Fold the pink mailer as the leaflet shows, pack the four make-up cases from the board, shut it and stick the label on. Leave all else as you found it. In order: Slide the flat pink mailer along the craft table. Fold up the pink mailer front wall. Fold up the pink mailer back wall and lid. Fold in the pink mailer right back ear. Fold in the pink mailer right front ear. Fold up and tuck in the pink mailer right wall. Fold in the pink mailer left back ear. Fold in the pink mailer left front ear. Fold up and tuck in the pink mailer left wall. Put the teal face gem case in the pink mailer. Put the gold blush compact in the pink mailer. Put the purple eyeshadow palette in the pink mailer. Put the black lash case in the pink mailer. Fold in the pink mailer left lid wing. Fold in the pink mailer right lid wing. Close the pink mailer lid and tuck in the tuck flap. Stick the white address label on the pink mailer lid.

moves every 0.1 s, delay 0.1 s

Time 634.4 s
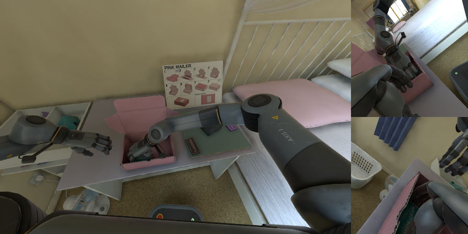C548 R461646311500600499402499482080t517499624i528595625m506595625r483594621e563561309 L417620307511599503402511485057t517490624i527417625m506416625r484417621e378529235 E503548

R500503500
R500503500
R500500500
hold
hold
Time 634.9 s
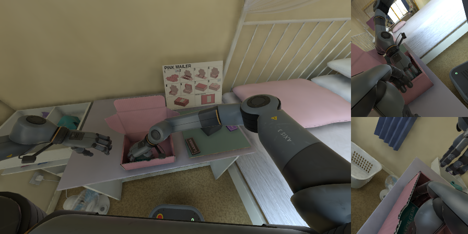C548 R460647311500600500402499482080t517499624i528595625m506595625r483594621e563561309 L417620307511599503402511485057t517490624i527417625m506416625r484417621e378529235 E503548

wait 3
Rt501510501i500495501m500497500r500498500
Rt501500500i500499500m500499500r500499500
Rt500499500i500501500m500501500r500501500
Rt500499500i500502500m500502500r500502500
Rt499499500i500502500m500503500r500503500
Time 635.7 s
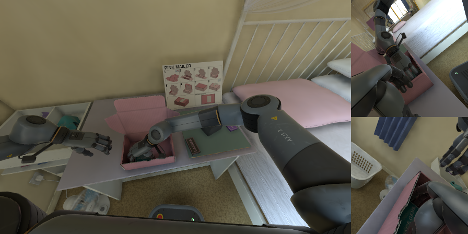C548 R460647311499600500402499482083t518496624i528595625m506595625r483594621e563561309 L417620307511599503402511485057t517490624i527417625m506416625r484417621e378529235 E503548

Rt500498500i500502500m500503500r500503500
Rt500497500i500503500m500503500r500503500
Ri500502500
hold
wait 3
R501498500
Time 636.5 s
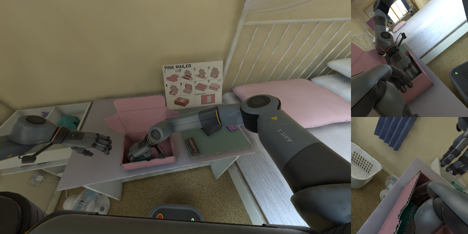C548 R460647311500600499402499482090t517493624i528600625m506600625r483599621e563561309 L417620307511599503402511485057t517490624i527417625m506416625r484417621e378529235 E503548

R501496500
R501491500m500501500r500503500
R501483500i500501500
R502475501m500501500
R504469501
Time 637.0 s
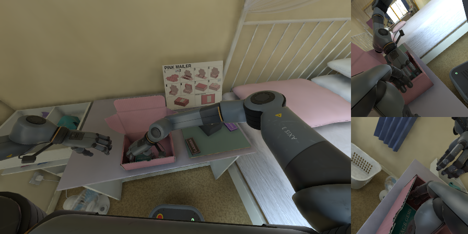C548 R461641311499600500402499482091t517493624i529601625m506601625r483601621e564558309 L417620307511599503402511485057t517490624i527417625m506416625r484417621e378529235 E503548

R504475502
R502488501500500500500t500499500
hold
R500500500
hold
R505491501t500505500i500495500m500496500r500495500
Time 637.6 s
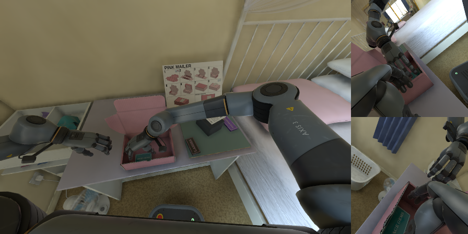C548 R462633312499600500402499482092t517492623i529601625m506601625r483601621e567552309 L417620307511599503402511485057t517490624i527417625m506416625r484417621e378529235 E503548

R515475503
R525469505500501500500t499505500m500495500r500495500
R531473507500502500500t499504500i500496500m500495500r500495500
R536482510500503500500t500501500i500501500m500501500
R541491512499504499500t500506501i500497500m500499500
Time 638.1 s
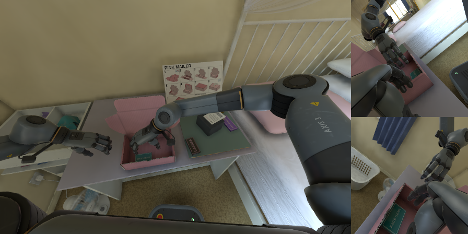C548 R471622314499600500401499484080t517498624i528595625m506595625r483595621e577545307 L417620307511599503402511485057t517490624i527417625m506416625r484417621e378529235 E503548

R544495513499505499500t500501500i500499500m500498500
R544496514500505500500t500503500m500499500
R543495514500505500500t500510501i500495501m500497500
R542495513499505499500t500500499i500499500m500499500
R542495512500504499500t500503500i500498500m500498500
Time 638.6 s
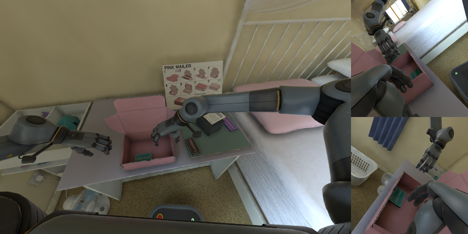C548 R494618321499600500400499493073t517504624i528592625m506594625r483593621e597543297 L417620307511599503402511485057t517490624i527417625m506416625r484417621e378529235 E503548

R543495513500504500500t500494499i500502499
R542496515500506500500
R541497520499509500500
R538498525499511499500
R536498529500513499500m500501500
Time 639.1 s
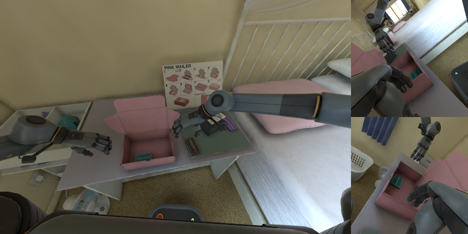C548 R517616329499600500400499504074t517501624i528592625m506592625r483593621e611542284 L417620307511599503402511485057t517490624i527417625m506416625r484417621e378529235 E503548

R534499531500514500500
R534498530500514500500
R535498530500513500500
R535498530500513500500
R534499530500514499500
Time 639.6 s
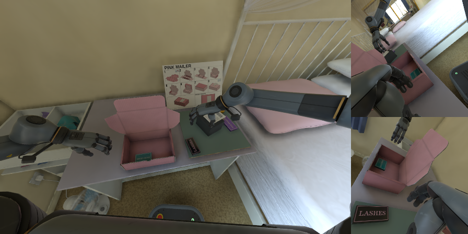C548 R536615344499600500404499528075t517501624i528593625m506593625r483593621e616541277 L417620307511599503402511485057t517490624i527417625m506416625r484417621e378529235 E503548

R534499530501514499500
R534499529501513500500
R534498529500514500500
R534498529500514500500
R534498529501513499500
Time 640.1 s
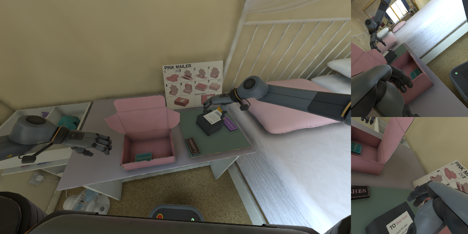C548 R555614360499600500414499552075t517501624i528593625m506593625r483593621e617542276 L417620307511599503402511485057t517490624i527417625m506416625r484417621e378529235 E503548

R532501531501512499500
R528505535500510500500
R524509538500509500500
R522510539500508500500
R521509539501507499500
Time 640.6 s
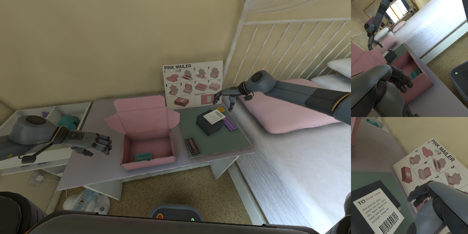C548 R572615378499600500427500569075t517501624i528593625m506593625r483593621e614546282 L417620307511599503402511485057t517490624i527417625m506416625r484417621e378529235 E503548

R521509539501507499500
R516515535501506500500
R509526526501504500500
R503526515
R501514506
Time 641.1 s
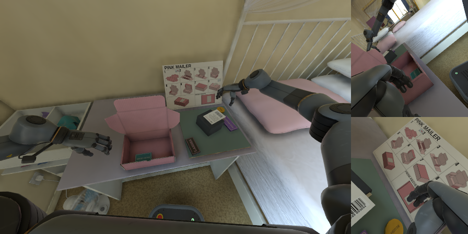C548 R582623397499600500436499576075t517501624i528593625m506593625r483593621e600557294 L417620307511599503402511485057t517490624i527417625m506416625r484417621e378529235 E503548

hold
hold
hold
R501512501500500499500
R502523501
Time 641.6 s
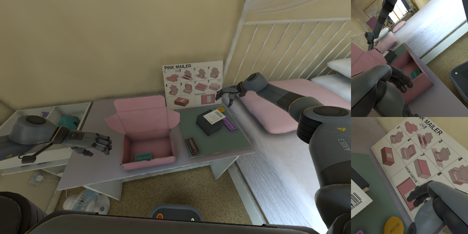C548 R582627398499600500436499577075t517501624i528593625m506593625r483593621e598560296 L417620307511599503402511485057t517490624i527417625m506416625r484417621e378529235 E503548

R502527500
R502525500
R501525500
R501524500
R500515500
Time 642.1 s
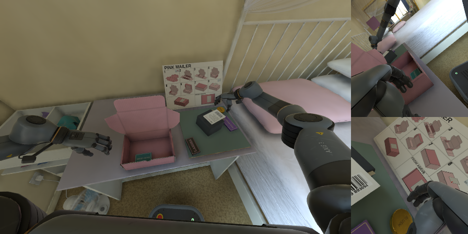C548 R583640398500600500436500577075t517501624i528593625m506593625r483593621e591569297 L417620307511599503402511485057t517490624i527417625m506416625r484417621e378529235 E503548

hold
hold
hold
hold
R500500501500501500500
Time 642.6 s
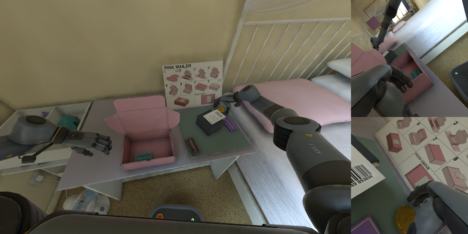C548 R583644398500600500436500577075t517501624i528593625m506593625r483593621e589572298 L417620307511599503402511485057t517490624i527417625m506416625r484417621e378529235 E503548

R500500502
R499500502
R499501501
R500502501
hold
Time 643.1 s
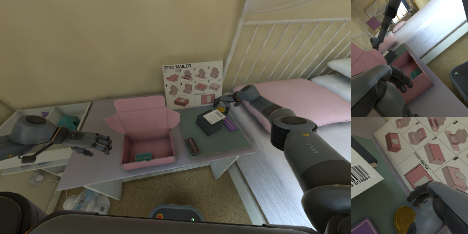C548 R583644399500600500436500577075t517501624i528593625m506593625r483593621e587573298 L417620307511599503402511485057t517490624i527417625m506416625r484417621e378529235 E503548

hold
hold
Rt500503500i500496500m500497500r500497500
Rt500509500i499491500m500492500r501492500
Rt500512500i499487500m500488500r501488500
Rt500512500i499487500m500488500r501488500
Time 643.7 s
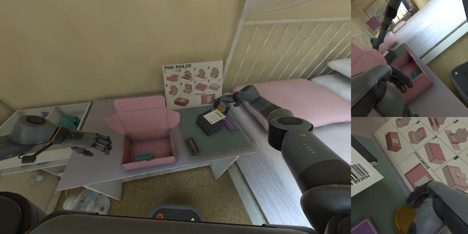C548 R583645399500600500436500577064t517506624i527586625m506587625r484587621e586574299 L417620307511599503402511485057t517490624i527417625m506416625r484417621e378529235 E503548

Rt500511500i499493500m500489500r501489500
Ri500499500m500495500r500495500
Rt500501500i500498500m500499500r500495500
Rt501507499i500494499m500498499
Rt501515498i499490499m500495498
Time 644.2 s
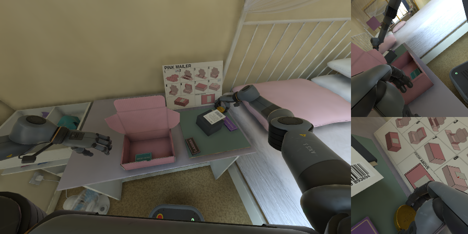C548 R583645399500600500436500577049t516513624i526579625m506579625r485574621e586574299 L417620307511599503402511485057t517490624i527417625m506416625r484417621e378529235 E503548

Rt501518497i499489498
Rt501519497i499488498m500493498r500499500
Rm500492499r500498500
Rt502518497r500498500
hold
hold
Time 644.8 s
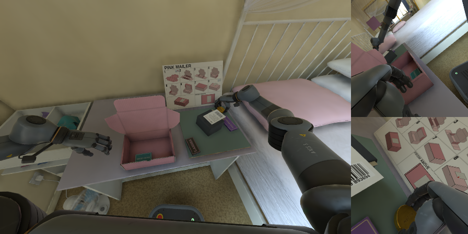C548 R583645399500600500436500577046t516515623i526577624m506578625r485571621e586574299 L417620307511599503402511485057t517490624i527417625m506416625r484417621e378529235 E503548

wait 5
R500496500
R500492500
R500487500
R500484499t503518497
R500480498
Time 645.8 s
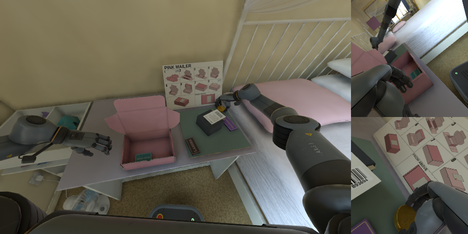C548 R583642399500600500437500577046t516515623i526577624m506578625r485571621e589571298 L417620307511599503402511485057t517490624i527417625m506416625r484417621e378529235 E503548

R500477498
R500484498
R500494499
hold
hold
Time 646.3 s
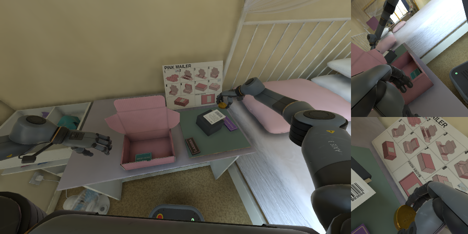C548 R583633399500600500436500577046t517515623i526577624m506577625r485571621e595564297 L417620307511599503402511485057t517490624i527417625m506416625r484417621e378529235 E503548

R500483499
R500466496
R498460490500498500500
R494466483500496500500
R489475477500493501500
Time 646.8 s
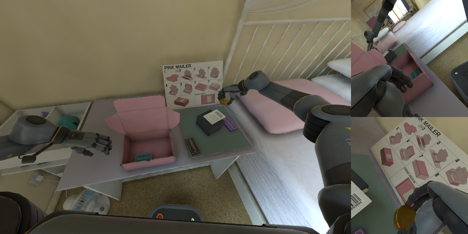C548 R582622397500600501436500576046t517515623i526577624m506577625r485571621e601556294 L417620307511599503402511485057t517490624i527417625m506416625r484417621e378529235 E503548

R484483471499491501500e520478481
R479492468499492500500e518482482
R476498467500493500500e516488482
R474502466500493501500
R475502466499493501500
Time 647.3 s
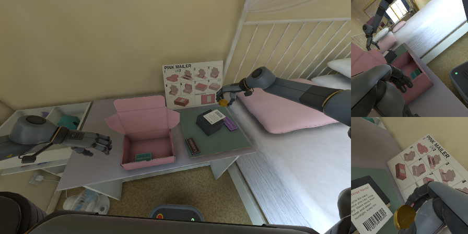C548 R573614382500600501426500567046t517515623i526577624m506577625r485571621e612546284 L417620307511599503402511485057t517490624i527417625m506416625r484417621e378529235 E503548

R475502466499493500500
R475501467499493500500
R475501467499493501500
R475501466499493501500
R476501466500493500500
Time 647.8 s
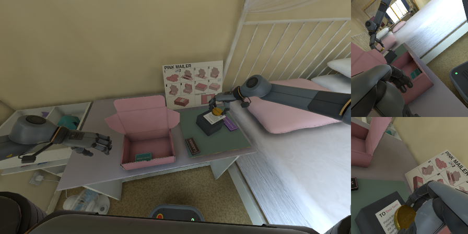C548 R559615364500600501418499557046t517515623i526577624m506577625r485571621e617542276 L417620307511599503402511485057t517490624i527417625m506416625r484417621e378529235 E503548

R476501467500493500500
R475501467499494500500
R475501467499494500500
R475501467500493500500
R475502467500493501500
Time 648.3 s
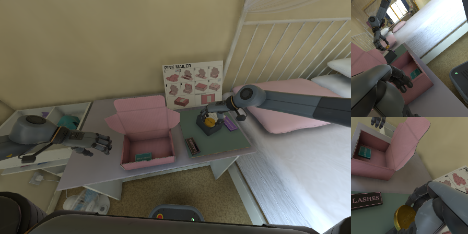C548 R546616346500600500412500547046t517515623i526577624m506577625r485571621e620539271 L417620307511599503402511485057t517490624i527417625m506416625r484417621e378529235 E503548

R474502469499494501500
R472502472499494500500
R467502478500495500500
R462503484500496500500e486495522
R460504487500497500500
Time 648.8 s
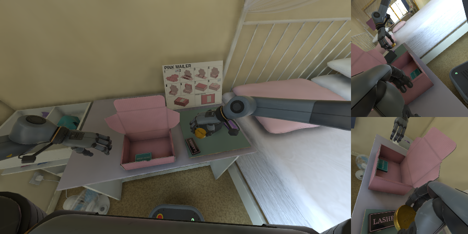C548 R530617330500600501407499537046t517515623i526577624m506577625r485571621e618538273 L417620307511599503402511485057t517490624i527417625m506416625r484417621e378529235 E503548

R461504487500497500500
R461503487499497500500
R461502487500497500500
R461503487500496500500
R461503488500496501500
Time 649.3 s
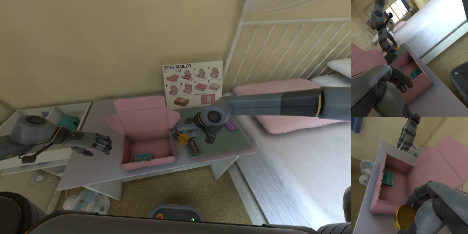C548 R509619323500600500405500531046t517515623i526577624m506577625r485571621e607535288 L417620307511599503402511485057t517490624i527417625m506416625r484417621e378529235 E503548

R461503488500497501500e462484524
R463503488500497500500e448461522
R465508490e437455519
R467515494t501518497m500493498e435467514
R478514496e455483508
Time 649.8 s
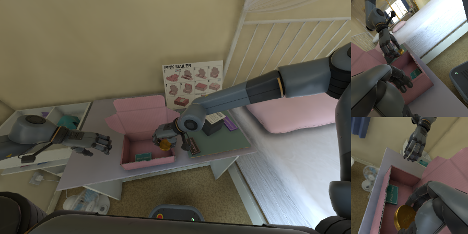C548 R488622317500600500403500526046t517515623i526577624m506577625r485571621e582522300 L417620307511599503402511485057t517490624i527417625m506416625r484417621e378529235 E503548

R492506499e481494503
Re497498500
hold
hold
hold
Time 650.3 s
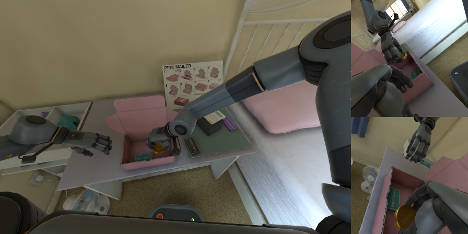C548 R482626316500600500403500526046t516515623i526577624m506577625r485571621e570518303 L417620307511599503402511485057t517490624i527417625m506416625r484417621e377529235 E503548

hold
R499512500501493500500
R499524500501486500500
R500529500500487500500
R500528501500490501500
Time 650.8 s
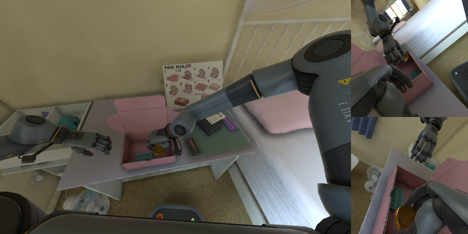C548 R482630317500600501401500516046t516515623i526577624m506577625r485571621e575528305 L417620307511599503402511485057t517490624i527417625m506416625r484417621e378529235 E503548

R499527499
R499525499
R500516499500500500500
hold
hold
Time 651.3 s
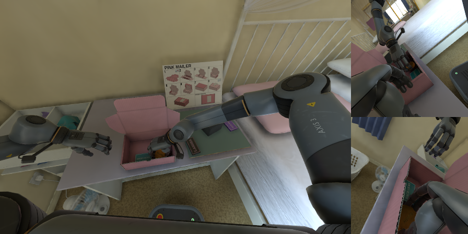C548 R482644316499600500400499507046t516515623i526577624m506577625r485571621e577545307 L417620307511599503402511485057t517490624i527417625m506416625r484417621e378529235 E503548

hold
R500500500
R500502500
R500503500
R500504500
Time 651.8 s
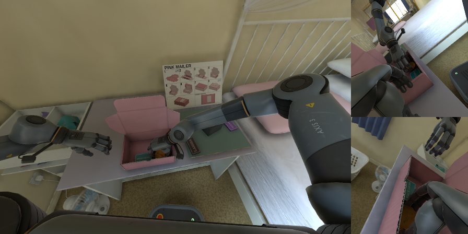C548 R482644316499600500400499507046t516515623i526577624m506577625r485571621e577545307 L417620307511599503402511485057t517490624i527417625m506416625r484417621e378529235 E503548

R500503500
R501503500
R501503500
R500504500
R500504500
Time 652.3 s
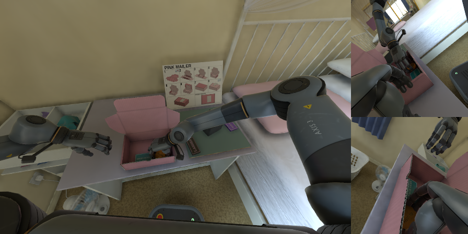C548 R482646317499600500400499507046t516515623i526577624m506577625r485571621e577547307 L417620307511599503402511485057t517490624i527417625m506416625r484417621e378529235 E503548

R501499500
hold
hold
hold
R500500500
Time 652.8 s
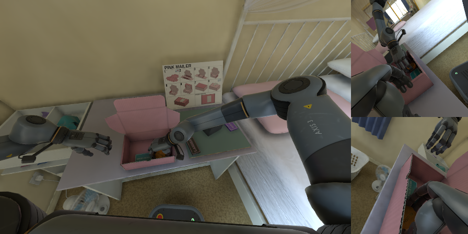C548 R482646316499600500400499507046t516514623i526577624m506577624r485571621e577546307 L417620307511599503402511485057t517490624i527417625m506416625r484417621e378529235 E503548

hold
Rt501511499i500493499m500496499
Rt500502500i500499500m500499500
Rt500499500i500501500m500501500r500501500
Rt500499500i500502500m500502500r500502500
Rt500498500i500502500m500502500r500503500
Rt500498500i500502500m500503500r500503500
Rt500495500i501505500m500506500r499509500
Rr499512500
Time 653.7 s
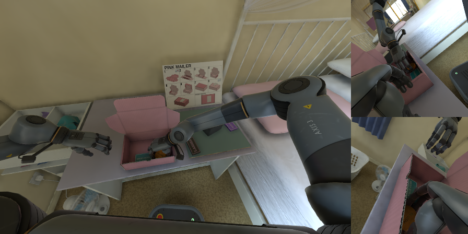C548 R482646317499600500400499507052t516511623i527580624m506580625r485574621e577547307 L417620307511599503402511485057t517490624i527417625m506416625r484417621e378529235 E503548

Rt501498500i500504500
hold
hold
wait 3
R500499500
R500496500
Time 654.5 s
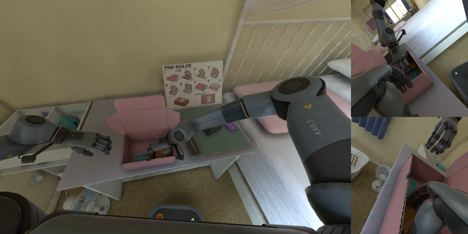C548 R482646317499600500400499507060t517508623i527585624m506585625r484585621e577547307 L417620307511599503402511485057t517490624i527417625m506416625r484417621e378529235 E503548

R499491500
R498483500
R498475501
R498469501
R499472500
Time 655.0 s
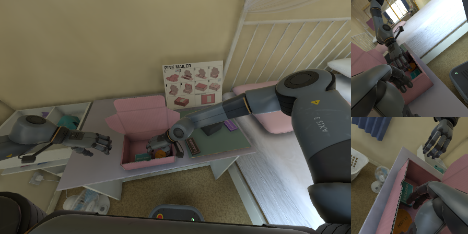C548 R481639317499600500400499507060t517508623i527585624m506585625r484585621e578541306 L417620307511599503402511485057t517490624i527417625m506416625r484417621e378529235 E503548

R500484500
hold
hold
hold
R511483502t500497500i500504500m500504500r500504500
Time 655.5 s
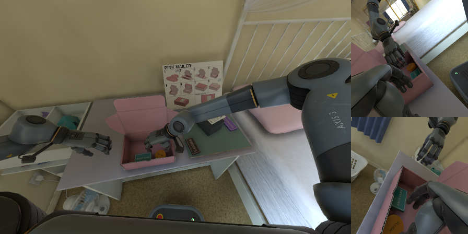C548 R481631317499600500400499507061t517508623i527585624m506585625r484585621e579536305 L417620307511599503402511485057t517490624i527417625m506416625r484417621e378529235 E503548

R523468504500501499500t500491500i501509500m500509500r499509500
R533470508500503500500t500486500i501512501m500514500r499513500
R539482511500505500500t500484499i501515500m500516500r499515500
R543490514499507500500t500488498i501512499m500513500r499509500
R544495515499508500500r499507500
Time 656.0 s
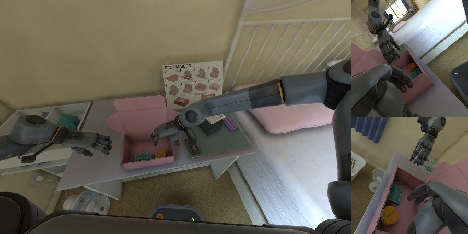C548 R494620320499600501401499511089t517494623i528599625m506600625r483599621e593531298 L417620307511599503402511485057t517490624i527417625m506416625r484417621e378529235 E503548

R544497516500509499500t500497499r500504500
R544497516500509499500
R545497516500509500500
R546497516500509500500
R546497516499509500500
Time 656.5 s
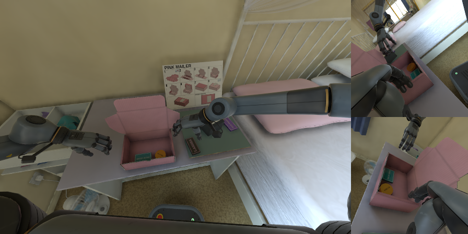C548 R518618329499600501404499527096t517487622i529604624m506607625r482607621e610531283 L417620307511599503402512485057t517490624i527417625m506416625r484417621e378529235 E503548

R545497517499509500500
R543498521500512499500
R542499525500515499500
R541500525500516500500
R542500526500517500500
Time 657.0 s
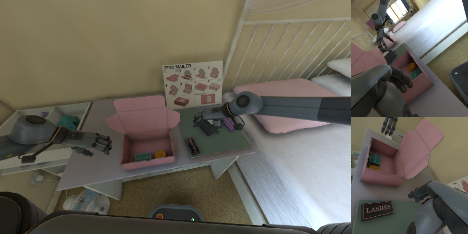C548 R542617339500600500412500547096t517487622i529604624m506607625r482607621e619532271 L417620307511599503402511485057t517490624i527417625m506416625r484417621e378529235 E503548

R541500525500517499500
R540500525500517499500
R540500525501517500500
R540501525501517500500
R540501526500517499500
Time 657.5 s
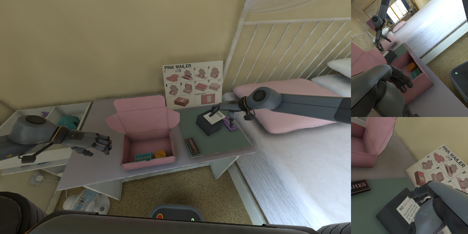C548 R565617352499600500431500572096t517487622i529604624m506607625r482607621e621532266 L417620307511599503402511485057t517490624i527417625m506416625r484417621e378529235 E503548

R539501526500517499500
R535507526500517500500
R530515524500516500500
R522525519501513499500
R513529513501510499500
